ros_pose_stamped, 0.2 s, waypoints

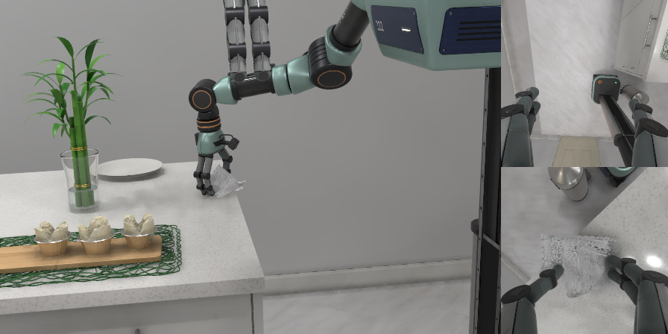R 390 -609 933, -9 -11 -99, 63 76 -14, 64, tips 0 -39 146, 12 41 146, -12 42 147. L 411 362 1343, 0 0 -100, 0 -100 0, 126, tips 0 75 145, 12 -74 147, -12 -74 147. Camera 485 1097 1415, -10 -96 -25, -99 12 -4
right_pose: {position: {x: 0.3900, y: -0.6090, z: 0.9327}, orientation: {x: -0.337, y: -0.939, z: 0.066, w: 0.022}}
right_gripper: {position: 0.0638}
right_thumb: {thumb_x: 0.0000, thumb_y: -0.0391, thumb_z: 0.1457}
right_index: {index_x: 0.0115, index_y: 0.0413, index_z: 0.1463}
right_middle: {middle_x: -0.0115, middle_y: 0.0423, middle_z: 0.1466}
left_pose: {position: {x: 0.4108, y: 0.3620, z: 1.3431}, orientation: {x: 1.000, y: 0.000, z: -0.001, w: 0.000}}
left_gripper: {position: 0.1261}
left_thumb: {thumb_x: 0.0000, thumb_y: 0.0751, thumb_z: 0.1454}
left_index: {index_x: 0.0115, index_y: -0.0741, index_z: 0.1465}
left_middle: {middle_x: -0.0115, middle_y: -0.0741, middle_z: 0.1465}

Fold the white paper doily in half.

right_pose: {position: {x: 0.3863, y: -0.6133, z: 0.9311}, orientation: {x: -0.337, y: -0.938, z: 0.075, w: 0.025}}
right_gripper: {position: 0.0978}
right_thumb: {thumb_x: 0.0000, thumb_y: -0.0522, thumb_z: 0.1456}
right_index: {index_x: 0.0115, index_y: 0.0653, index_z: 0.1443}
right_middle: {middle_x: -0.0115, middle_y: 0.0623, middle_z: 0.1446}
left_pose: {position: {x: 0.4111, y: 0.3612, z: 1.3433}, orientation: {x: 1.000, y: 0.000, z: -0.001, w: 0.000}}
